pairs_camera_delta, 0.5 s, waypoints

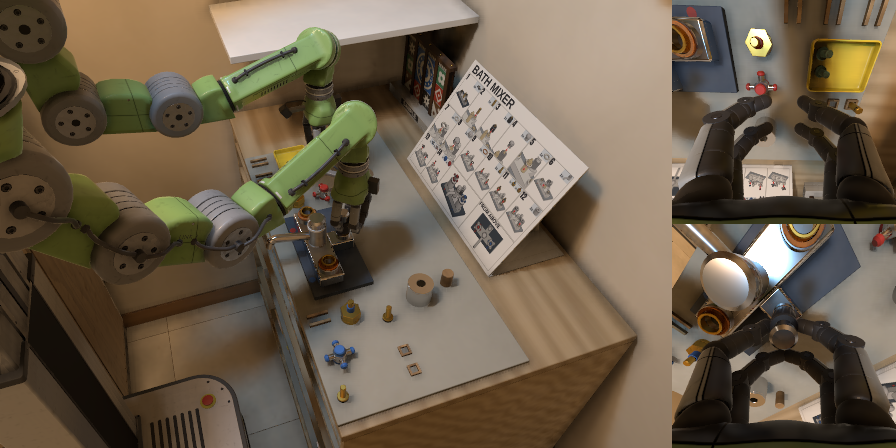R 32 -2 1114, 0 70 72, 36 -67 65, 23, tips 19 -19 146, 18 20 146, -18 5 140, -18 -5 140. L -36 -177 1242, 0 69 72, -32 -68 66, 27, tips 19 22 146, 18 -22 147, -18 -21 146, -18 21 146. Base. Camera 896, 0 -69 -72

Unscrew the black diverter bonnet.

R: position x=-3 y=-14 z=+12 rotation rx=+0.1 ry=-43.9 rz=-45.4 grip=-14 thumb thumb_x=-1 thumb_y=+13 thumb_z=-5 index index_x=+0 index_y=-20 index_z=-8 middle middle_x=+0 middle_y=-3 middle_z=-1 ring ring_x=+0 ring_y=+3 ring_z=-1 | L: position x=+0 y=+0 z=+0 grip=-1 thumb thumb_x=+0 thumb_y=+0 thumb_z=+0 index index_x=+0 index_y=+0 index_z=+0 middle middle_x=+0 middle_y=+1 middle_z=+0 ring ring_x=+0 ring_y=+0 ring_z=+0 | base forward=+0 left=+0 turn_left=+0.0
